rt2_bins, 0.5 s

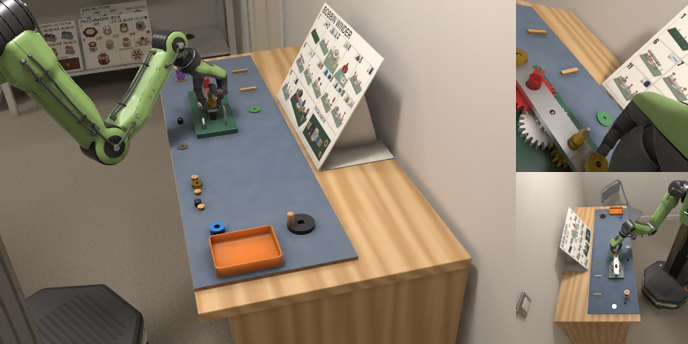R 541 -216 77, -1 -1 -100, 98 -21 -1, 14, tips 16 26 124, 15 65 125, 7 45 69, -10 41 62. Base. Camera -373 -1304 780, 58 60 -55, 68 -73 -6

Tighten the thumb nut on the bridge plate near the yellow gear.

0 128 128 128 128 128 128 247 116 136 128 140 120 128 128 128 128 128 128 128 128 128 128
